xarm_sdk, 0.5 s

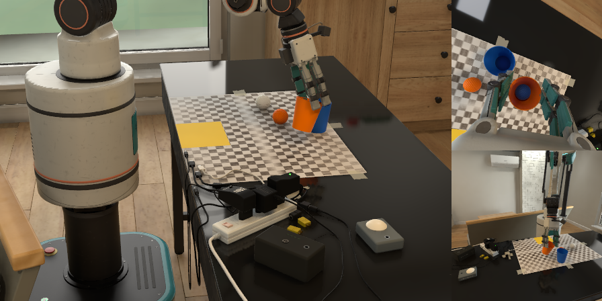R 574 -287 838, 29 -12 -95, 11 -98 16, 65. Camera 93 -1889 1445, 15 90 -41, 99 -16 0
arm.set_servo_cartesian([573.9, -287.4, 837.8, 170.2, -15.8, 9.3])
arm.set_gripper_position(458)

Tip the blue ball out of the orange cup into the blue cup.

arm.set_servo_cartesian([584.1, -272.9, 842.2, 165.7, 2.0, 19.8])
arm.set_gripper_position(381)
